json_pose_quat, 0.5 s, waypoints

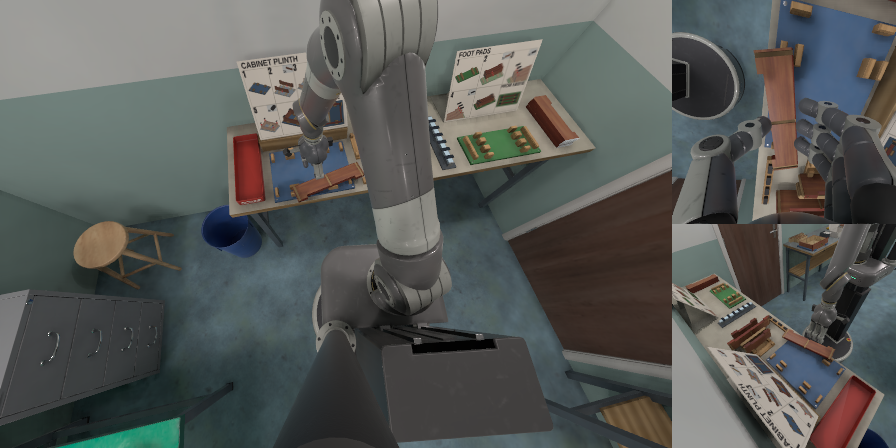R 530 203 177, 8 5 -100, 97 25 9, 32, tips 0 -29 176, 30 27 178, 0 27 178, -30 27 178. Base. Camera -3 153 904, 37 -2 -93, -6 -100 0
{"arm": {"position": [0.530, 0.203, 0.177], "rotation": [0.015, 0.613, 0.789, 0.042], "gripper": 0.032, "thumb": [0.000, -0.029, 0.176], "index": [0.030, 0.027, 0.178], "middle": [0.000, 0.027, 0.178], "ring": [-0.030, 0.027, 0.178]}, "base": [0.000, 0.000, 0.000]}

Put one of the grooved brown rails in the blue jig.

{"arm": {"position": [0.504, 0.173, 0.114], "rotation": [0.191, 0.540, 0.768, 0.285]}}
